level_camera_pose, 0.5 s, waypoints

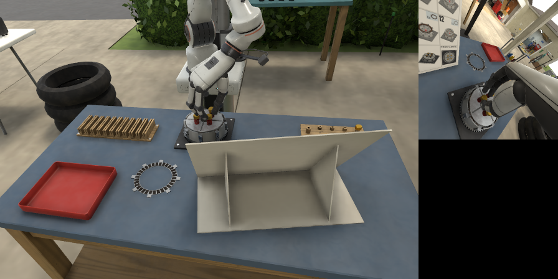R -36 521 775, -8 99 7, -89 -5 -45, 19, tips 21 46 176, 34 86 178, 8 87 177, -14 57 93, -30 56 84. Base. Camera 636, -4 64 77, 100 7 0
R491630444492599507411495455019t500500500i500500500m500500500r500500500l500500500 B500500500

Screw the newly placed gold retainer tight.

R491630445491600499466496406019m500500501
